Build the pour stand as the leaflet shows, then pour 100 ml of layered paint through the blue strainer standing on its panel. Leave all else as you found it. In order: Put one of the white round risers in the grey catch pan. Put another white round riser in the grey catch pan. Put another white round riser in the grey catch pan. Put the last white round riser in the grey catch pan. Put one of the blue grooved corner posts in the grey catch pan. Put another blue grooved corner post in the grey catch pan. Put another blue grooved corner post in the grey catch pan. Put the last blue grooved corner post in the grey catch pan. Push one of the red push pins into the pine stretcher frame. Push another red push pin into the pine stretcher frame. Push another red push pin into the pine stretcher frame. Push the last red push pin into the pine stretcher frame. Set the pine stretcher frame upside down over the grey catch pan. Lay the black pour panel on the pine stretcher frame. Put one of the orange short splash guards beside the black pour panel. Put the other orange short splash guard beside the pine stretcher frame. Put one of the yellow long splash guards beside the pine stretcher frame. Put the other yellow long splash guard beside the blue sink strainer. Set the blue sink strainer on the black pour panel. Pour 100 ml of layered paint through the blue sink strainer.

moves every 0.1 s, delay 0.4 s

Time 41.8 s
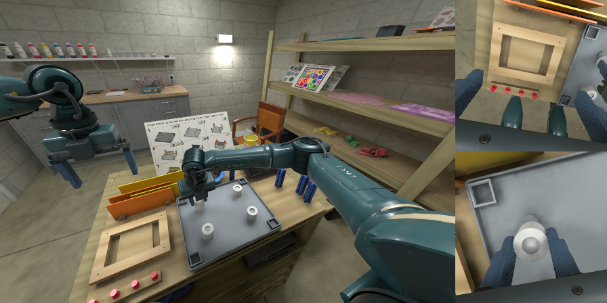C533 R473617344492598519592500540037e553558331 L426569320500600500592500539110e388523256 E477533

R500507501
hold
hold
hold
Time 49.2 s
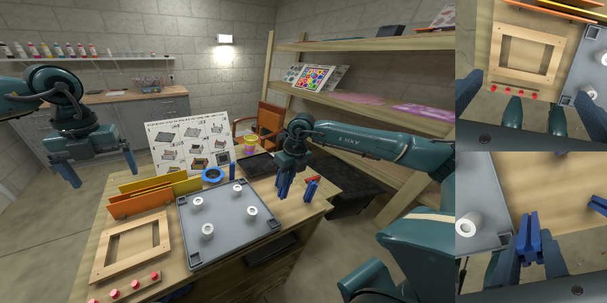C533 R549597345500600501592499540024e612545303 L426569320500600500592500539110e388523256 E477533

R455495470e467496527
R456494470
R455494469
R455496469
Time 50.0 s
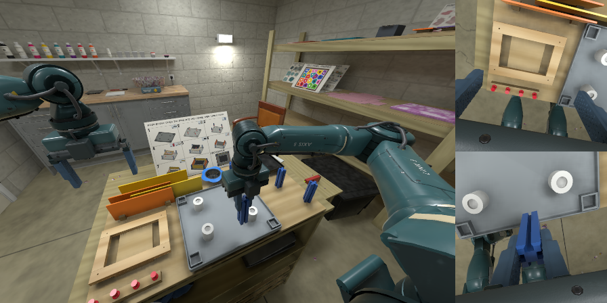C533 R509593318500600500592500540024e586545324 L426568320499600500592500539110e388523256 E477533

R462519474
R471516479
R480512486
R490506494
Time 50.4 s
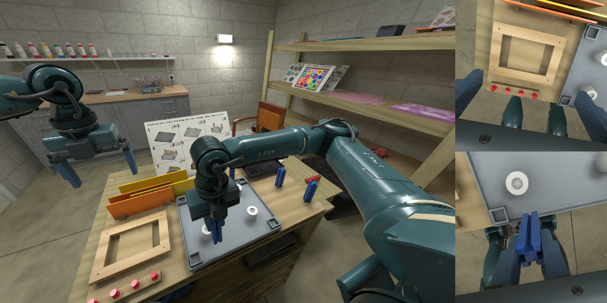C533 R490596305500600500591500541023e563545331 L426568320499600500592500539110e388523256 E477533

hold
hold
hold
hold
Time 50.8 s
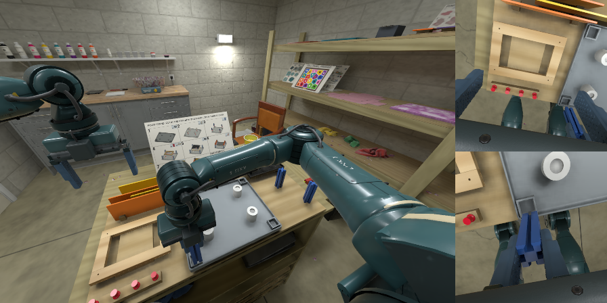C533 R479603297500600500591500540023e546549332 L426569320500600500592500539110e388523256 E477533

R499503503
R497506506
R496510508
R496512507
R498513503
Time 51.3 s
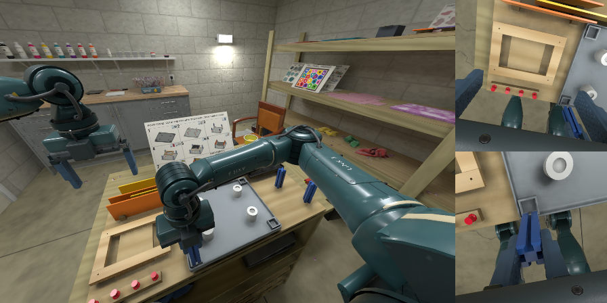C533 R478603297500600500591500540023e545550332 L426569320500600500592500539110e388523256 E477533

R500513500
R500510500
R500507500
R500504500
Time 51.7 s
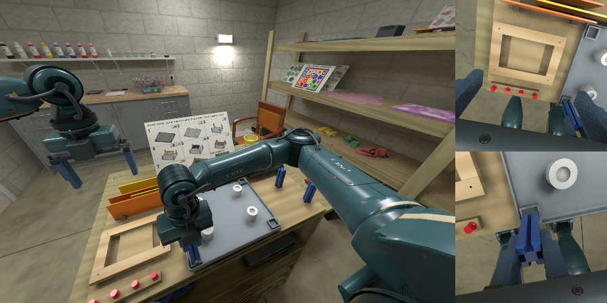C533 R477607300500600500591500541023e545552331 L426569320500600500592500539110e388523255 E477533

hold
hold
R500500500500500500517 L499500494
L497500487
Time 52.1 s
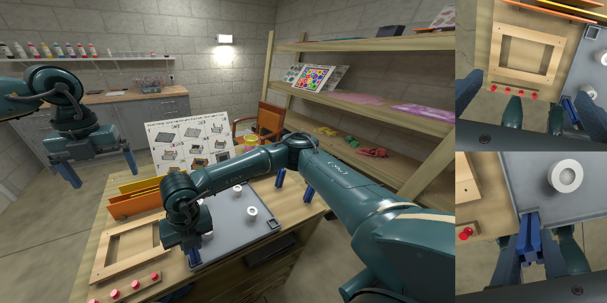C533 R477612300500600500591500540023e545554331 L426569320500600500592500539110e388523256 E477533

L495500479
R500498500 L494500475
R500492500 L495500478
R500485500500500500503 L496500484
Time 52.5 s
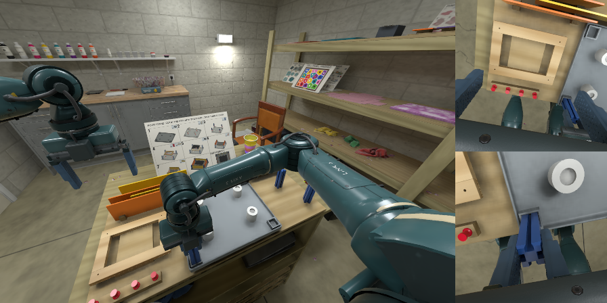C533 R477612300500600500591500540029e545554331 L426569319500600500592500539110e387523255 E477533

R501474501 L498500492
R501465504500501500500
R504469514500502500500
R508478525500503499500 L500500500
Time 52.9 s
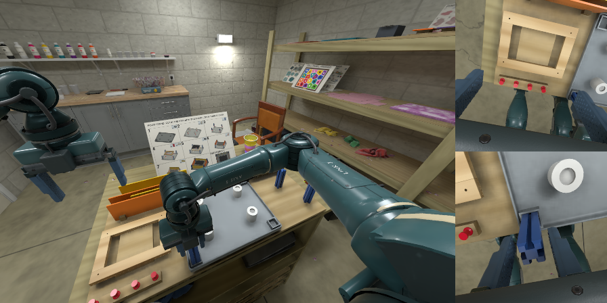C533 R477611300500600500591500540040e545554331 L424569309499600501592500539110e382524247 E477533

R512490537500504499500
R515500546500505500500
R517504550500506500500
R517504549500506500500
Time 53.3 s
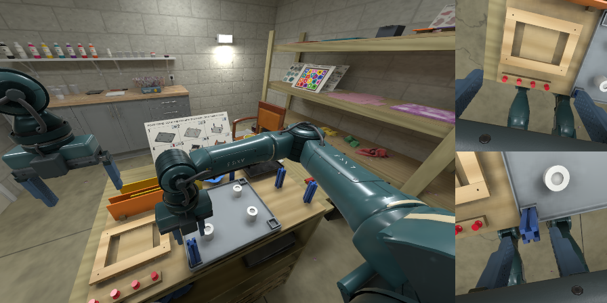C533 R478598303499600500592501539043e547547332 L423569307500600500592500539110e381524246 E477533

R516504549501506500500
R516504550501506500500
R517505550500506500500
R516504549500506500500
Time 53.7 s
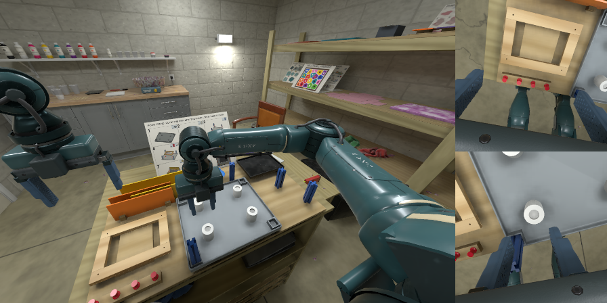C533 R484596322500600500595500532043e558546332 L423569307500600500592500539110e381524246 E477533

R516504549501506500500
R516504549501506500500
R516503550501506500500
R515502549501505500500
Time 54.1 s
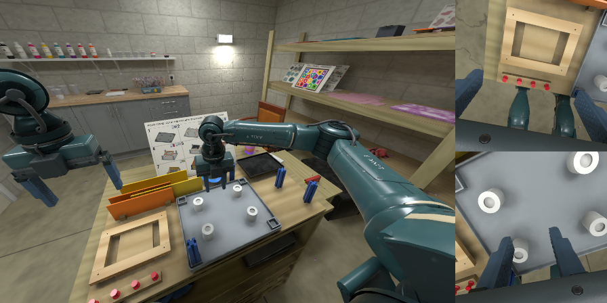C533 R491598344500600499597500523043e565547331 L423569307500600500592500539110e381524246 E477533

R515500548501505500500
R514499545501505500500
R511499535501504500500
R506499523501503500500
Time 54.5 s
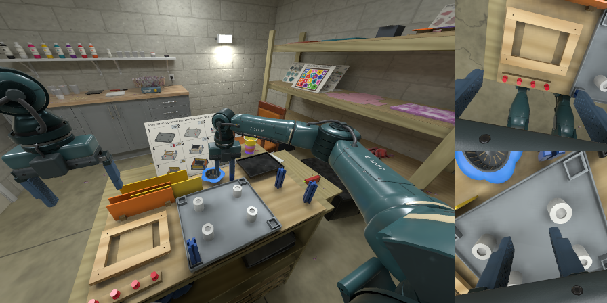C533 R499600366500600500599500514043e565548331 L423569307499600500592500539110e381524246 E477533

R502499512
R500499504
hold
hold
